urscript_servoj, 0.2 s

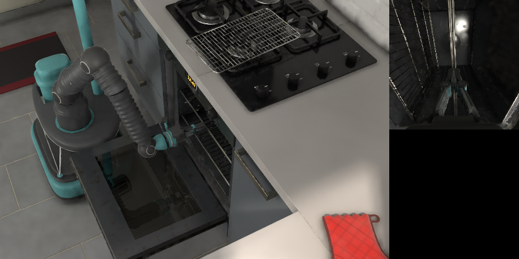R joints -21 34 115 108 79 -61, 523 413 550, 0 100 0, 0 0 100, 0. Torso joints 76. Camera 1669 -195 2032, -58 29 -76, 46 89 -1
servoj([-0.3706, 0.5921, 2.0081, 1.8907, 1.3844, -1.0608])
rq_move(255)
set_torso([0.076])

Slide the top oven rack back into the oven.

servoj([-0.3780, 0.5915, 2.0069, 1.8972, 1.3810, -1.0611])
